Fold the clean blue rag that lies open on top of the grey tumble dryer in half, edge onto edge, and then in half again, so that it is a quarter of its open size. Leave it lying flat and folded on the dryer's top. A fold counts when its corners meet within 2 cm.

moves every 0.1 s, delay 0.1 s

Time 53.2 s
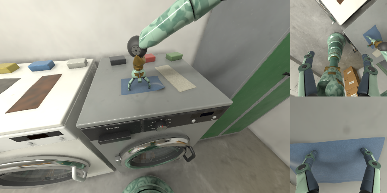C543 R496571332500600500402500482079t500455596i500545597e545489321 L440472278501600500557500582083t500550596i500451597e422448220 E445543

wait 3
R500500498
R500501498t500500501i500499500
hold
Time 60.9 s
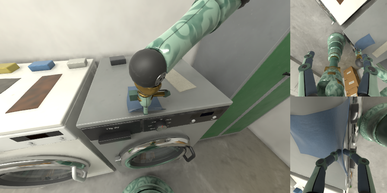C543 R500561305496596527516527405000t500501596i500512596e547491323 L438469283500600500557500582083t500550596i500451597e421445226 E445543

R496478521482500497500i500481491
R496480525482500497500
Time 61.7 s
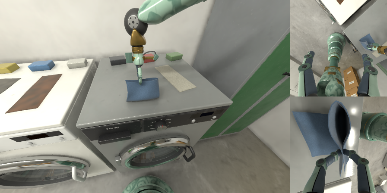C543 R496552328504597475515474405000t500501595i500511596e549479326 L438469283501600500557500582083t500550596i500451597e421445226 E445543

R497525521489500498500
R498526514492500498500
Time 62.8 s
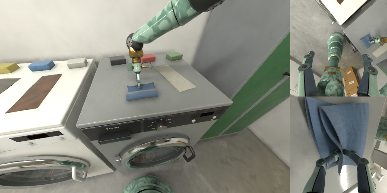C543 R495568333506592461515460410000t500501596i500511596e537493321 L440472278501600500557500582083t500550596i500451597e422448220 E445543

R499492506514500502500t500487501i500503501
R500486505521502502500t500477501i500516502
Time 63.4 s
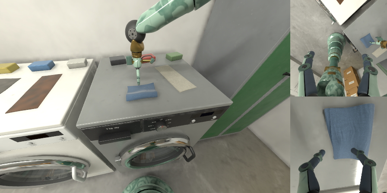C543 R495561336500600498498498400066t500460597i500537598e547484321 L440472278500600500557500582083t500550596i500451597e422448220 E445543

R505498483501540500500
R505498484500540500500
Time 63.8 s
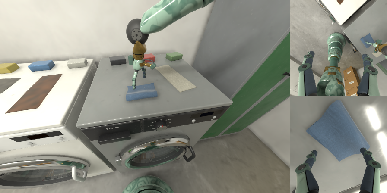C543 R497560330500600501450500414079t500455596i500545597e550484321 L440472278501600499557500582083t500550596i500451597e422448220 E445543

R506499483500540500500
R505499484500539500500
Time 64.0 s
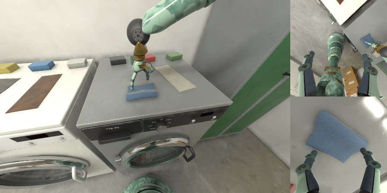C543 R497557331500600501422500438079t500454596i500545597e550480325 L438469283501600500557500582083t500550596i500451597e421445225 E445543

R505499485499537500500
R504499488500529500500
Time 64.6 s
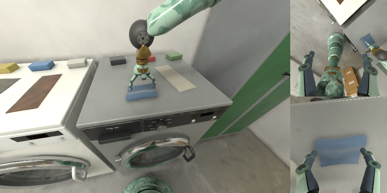C543 R498557325500600500401500486079t500454596i500545597e552480325 L438469283501600500557500582083t500550596i500451597e421445226 E445543

R501499499
R501500499
R500506498500499500500
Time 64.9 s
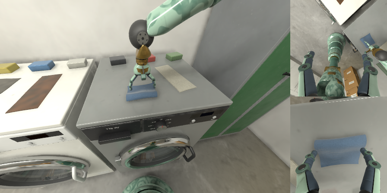C543 R499557325500600500401500486079t500454596i500545597e552480324 L438469283501600500557500582083t500550596i500451597e421445225 E445543

R499512496500498500500
R499514496
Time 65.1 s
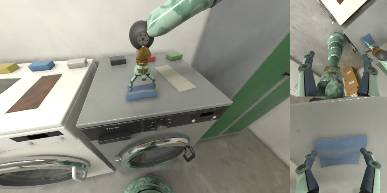C543 R499558325500600500401500485079t500454596i500545597e551480325 L438469283501600500557500582083t500550596i500451597e421445226 E445543

R500513497500499500500
R500511498500499500500
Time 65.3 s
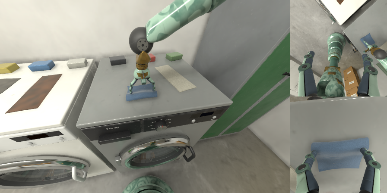C543 R498562325500600500401500484079t500454596i500545597e550482325 L438469283501600500557500582083t500550596i500451597e421445225 E445543

R500509498
R500508499e494502502
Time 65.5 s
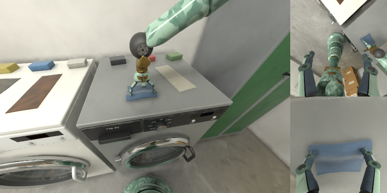C543 R498564324500600500401500483079t500454596i500545597e549484325 L438469283501600500557500582083t500550596i500451597e421445225 E445543

R500507499e494502502
R500504499
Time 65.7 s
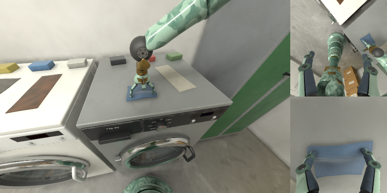C543 R498566324500600500401500483079t500454596i500545597e548485325 L438469283501600500557500582083t500550596i500451597e421445225 E445543

hold
hold
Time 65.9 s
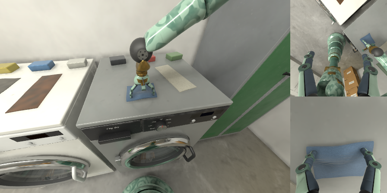C543 R498567325500600500401500483080t500454596i500545596e548485325 L438469283501600500557500582083t500550596i500451597e421445226 E445543

R501490499t500501501
R500478498i500499501
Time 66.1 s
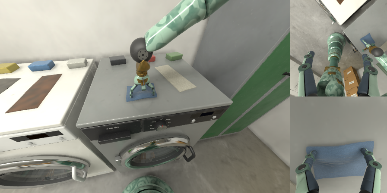C543 R498567325500600500401500483080t500454596i500545596e548484325 L438469283500600500557500582083t500550596i500451597e421445226 E445543

R500466497
R501457496t500496500i500504500
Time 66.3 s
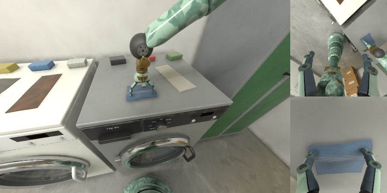C543 R498561324500600500401500483079t500455597i500545597e550480325 L438469283501600499557500582083t500550596i500451597e421445226 E445543

R502452493t500495500
R502453490
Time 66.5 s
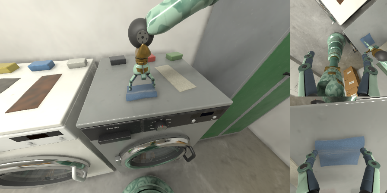C543 R499557319500600500401500483080t500454597i500546597e553481320 L440472278501600500557500582083t500550596i500451597e422448220 E445543

R501462491
R501474493
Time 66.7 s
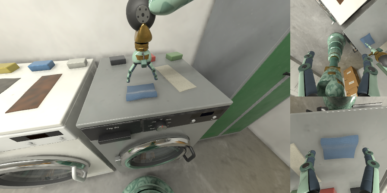C543 R499544322500600500401500483083t500450597i500549597e555473324 L438469283501600500557500582083t500550596i500451597e421445225 E445543

R501487496
hold
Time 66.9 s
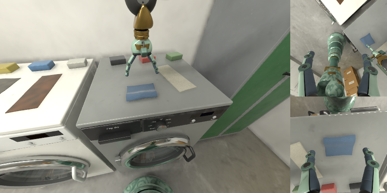C543 R499537321500600500401500483083t500450597i500549597e557471323 L438469283501600500557500582083t500550596i500451597e421445226 E445543

hold
hold
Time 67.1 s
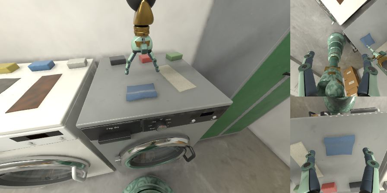C543 R499537321500600500401500483083t500450597i500549597e557471323 L438469283501600500557500582083t500550596i500451597e421445226 E445543

hold
hold
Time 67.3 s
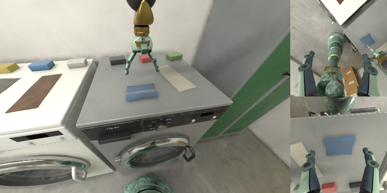C543 R499537321500600500401500483083t500450597i500549597e557471323 L438469283501600500557500582083t500550596i500451597e421445226 E445543

hold
hold
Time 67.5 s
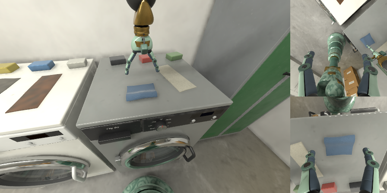C543 R499537321500600500401500483083t500450597i500549597e557471323 L438469283501600500557500582083t500550596i500451597e421445226 E445543

hold
hold
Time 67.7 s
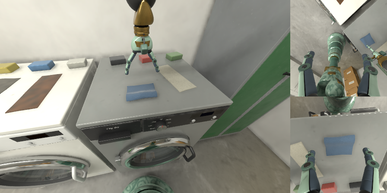C543 R499537321500600500401500483083t500450597i500549597e557471323 L438469283501600500557500582083t500550596i500451597e421445226 E445543

done
